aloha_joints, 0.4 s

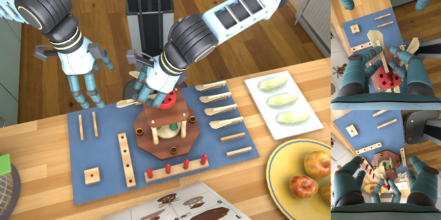R joints 91 40 -74 92 -84 98 62, 509 -139 243, 3 18 -98, -99 14 0, 99, tips 19 -58 131, 19 58 131, -19 58 131, -19 -58 131. L joints 92 19 -84 73 -69 77 -137, 524 -31 212, -10 -47 -87, -99 16 2, 14, tips 19 15 131, 19 -15 131, -19 -15 131, -19 15 131. Torso joints 785. Base. Camera 886 -4 738, -51 4 -86, 8 100 0
[1.598, 0.337, -1.470, 1.267, -1.202, 1.343, -2.386, 0.13, 0.019, 0.015, 0.131, 0.019, -0.015, 0.131, -0.019, -0.015, 0.131, -0.019, 0.015, 0.131, 1.582, 0.693, -1.284, 1.603, -1.469, 1.705, 1.075, 0.89, 0.019, -0.058, 0.131, 0.019, 0.058, 0.131, -0.019, 0.058, 0.131, -0.019, -0.058, 0.131, 0.785, 0.000, 0.000, 0.000]

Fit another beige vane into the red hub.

[1.612, 0.329, -1.462, 1.247, -1.194, 1.362, -2.391, 0.13, 0.019, 0.015, 0.131, 0.019, -0.016, 0.131, -0.019, -0.016, 0.131, -0.019, 0.015, 0.131, 1.582, 0.693, -1.284, 1.603, -1.469, 1.705, 1.075, 0.89, 0.019, -0.058, 0.131, 0.019, 0.057, 0.131, -0.019, 0.057, 0.131, -0.019, -0.058, 0.131, 0.785, 0.000, 0.000, 0.000]
